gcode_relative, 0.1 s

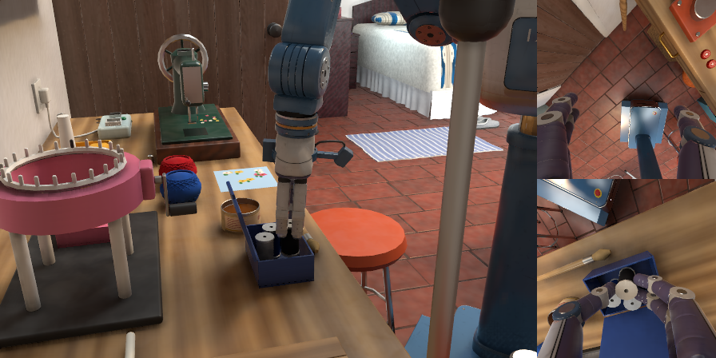R 528 -304 75, 1 -6 -100, 89 46 -2, 21, tips 0 -21 145, 12 18 146, -12 17 147. L 659 225 204, 0 0 -100, 0 -100 0, 126, tips 0 75 145, 12 -74 147, -12 -74 147. Camera 1126 38 424, -78 -50 -37, -53 85 -2

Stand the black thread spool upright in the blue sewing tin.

T1 G91 G1 X0.0 Y0.1 Z-2.7 A0.0 B0.0 C0.0 S6.3
